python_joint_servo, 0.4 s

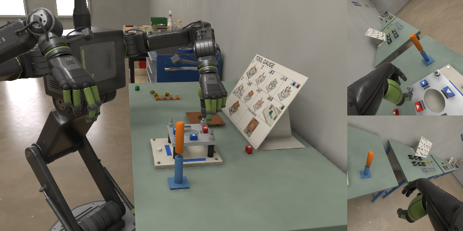R joints 93 76 -64 121 78 -90 47, 429 -332 246, 0 0 -100, 100 -8 0, 41, tips 15 19 124, 24 75 125, 6 75 126, -10 40 66, -21 39 60. L joints 103 30 -100 90 89 -51 20, 555 34 152, 0 0 -100, -73 68 0, 19, tips 15 -23 125, 15 -71 126, 6 -43 74, -10 -40 66, -22 -39 59. Torso joints 394. Base. Camera 1002 -747 517, -55 75 -37, 80 60 2
right.servo_j([1.631, 1.324, -1.119, 2.114, 1.353, -1.576, 0.827])
right.gripper.move(0.041)
right.move_thumb(0.015, 0.019, 0.124)
right.move_index(0.024, 0.075, 0.125)
right.move_middle(0.006, 0.075, 0.126)
right.move_ring(-0.010, 0.040, 0.066)
right.move_little(-0.021, 0.039, 0.060)
left.servo_j([1.791, 0.517, -1.741, 1.565, 1.553, -0.896, 0.352])
left.gripper.move(0.019)
left.move_thumb(0.015, -0.023, 0.125)
left.move_index(0.015, -0.071, 0.126)
left.move_middle(0.006, -0.043, 0.074)
left.move_ring(-0.010, -0.040, 0.066)
left.move_little(-0.022, -0.039, 0.059)
torso.move(0.394)
base.move(0.000, 0.000, 0.000)

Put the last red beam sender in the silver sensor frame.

right.servo_j([1.631, 1.326, -1.119, 2.114, 1.355, -1.575, 0.825])
left.servo_j([1.688, 0.579, -1.691, 1.341, 1.645, -0.894, 0.044])
left.move_middle(0.006, -0.043, 0.075)
left.move_ring(-0.010, -0.040, 0.065)
left.move_little(-0.021, -0.039, 0.059)
